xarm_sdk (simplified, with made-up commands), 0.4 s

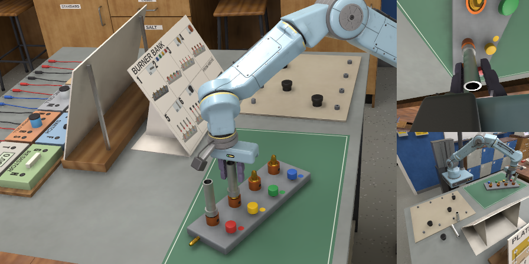R 585 339 113, 0 0 -100, -99 13 0, 31. Base. Camera 262 1320 860, 31 -80 -52, -95 -30 -11
arm.set_servo_cartesian([585.3, 339.3, 113.1, -179.9, 0.1, -97.3])
arm.set_gripper_position(361)
base.move(0.0, 0.0, 0.0)

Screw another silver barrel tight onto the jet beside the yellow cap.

arm.set_servo_cartesian([585.1, 342.8, 112.9, -179.9, 0.1, -79.1])
